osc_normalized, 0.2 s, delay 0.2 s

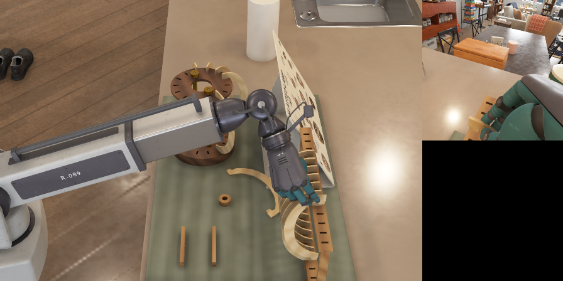R 737 -227 1209, 47 -13 -87, -26 -96 0, 0, tips 16 41 121, 24 56 121, 6 56 122, -8 29 64, -17 31 57. Base. Camera 277 -1150 2233, 19 74 -65, 97 -26 -1

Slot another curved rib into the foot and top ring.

[-0.046, 0.016, 0.012, 0.000, 0.000, 0.000, 1.00, 0.000, 0.000, 0.000, 0.000, 0.000, 0.000, 0.000, 0.000, 0.000, 0.000, 0.000, 0.000, 0.000, 0.000, 0.000, 0.000, 0.000, 0.000]
